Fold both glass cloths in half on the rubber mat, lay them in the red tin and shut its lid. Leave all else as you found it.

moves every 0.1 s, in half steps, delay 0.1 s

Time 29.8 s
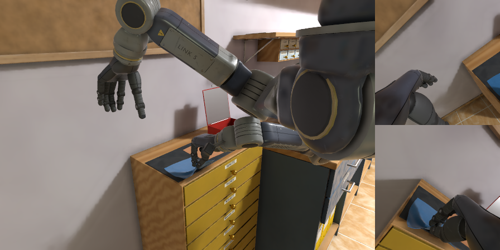C520 R505592412477593528440464572000t516538625i524548625m508550627r490542557l478541552e602579408 L463536383500600500570500428096t515512623i521394624m504394625r487393622l472396602e540528373

hold
hold
hold
hold
hold
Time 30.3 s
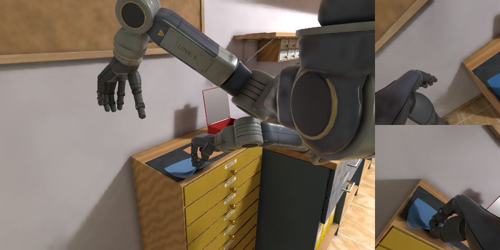C520 R505592412477593528440464572000t516538625i524548625m508550627r490542557l478541552e602579408 L463536383500600500570500428096t515512623i521394624m504394625r487393622l472396602e540528373

hold
hold
hold
hold
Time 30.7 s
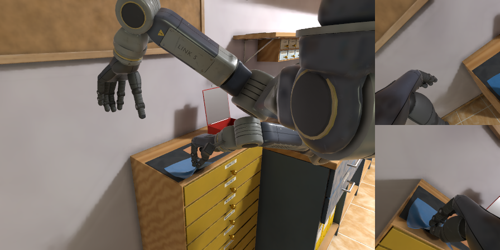C520 R505592412477593528440464572000t516538625i524548625m508550627r490542557l478541552e602579408 L463536383500600500570500428096t515512623i521394624m504394625r487393622l472396602e540528373

hold
hold
hold
hold
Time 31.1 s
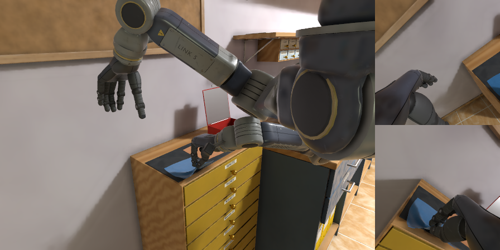C520 R505592412477593528440464572000t516538625i524548625m508550627r490542557l478541552e602579408 L463536383500600500570500428096t515512623i521394624m504394625r487393622l472396602e540528373

hold
hold
hold
hold
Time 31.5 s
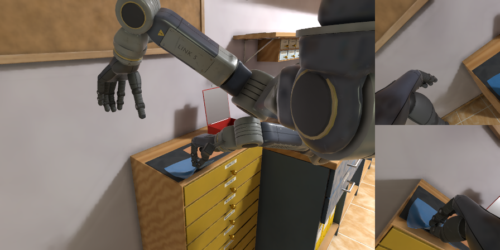C520 R505592412477593528440464572000t516538625i524548625m508550627r490542557l478541552e602579408 L463536383500600500570500428096t515512623i521394624m504394625r487393622l472396602e540528373

hold
hold
hold
hold
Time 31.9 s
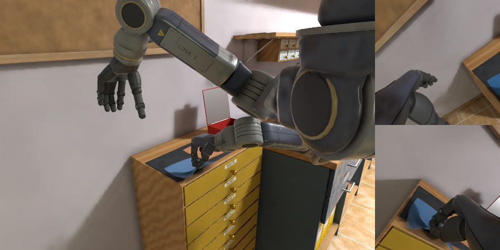C520 R505592412477593528440464572000t516538625i524548625m508550627r490542557l478541552e602579408 L463536383500600500570500428096t515512623i521394624m504394625r487393622l472396602e540528373

hold
hold
hold
hold
